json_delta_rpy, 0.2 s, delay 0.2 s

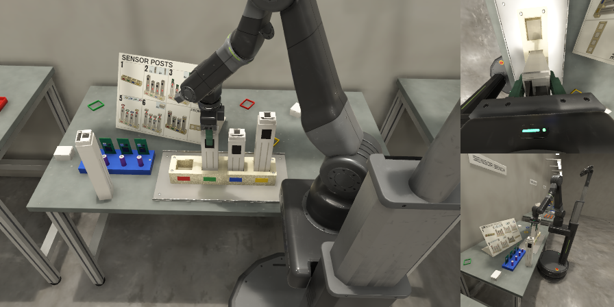R 313 350 198, 0 1 -100, 100 1 0, 45. Base. Camera -469 282 926, 70 0 -72, 2 -100 2

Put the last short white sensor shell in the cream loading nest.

{"arm": {"position": {"x": -0.1, "y": 0.7, "z": -6.3}, "grip": 0.31}}
